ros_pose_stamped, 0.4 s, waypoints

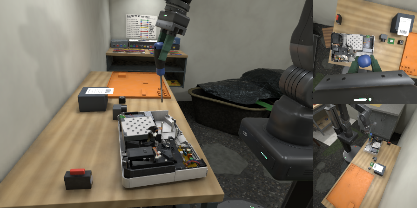R 517 -61 281, 29 5 -95, 32 -95 5, 33. Camera 566 523 379, -7 -91 -41, -100 6 5
pose: {position: {x: 0.5173, y: -0.0607, z: 0.2811}, orientation: {x: 0.975, y: 0.165, z: 0.151, w: 0.001}}
gripper: {position: 0.0326}

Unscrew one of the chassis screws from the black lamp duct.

pose: {position: {x: 0.4897, y: 0.0567, z: 0.2745}, orientation: {x: 0.972, y: 0.078, z: 0.220, w: -0.014}}
gripper: {position: 0.0000}
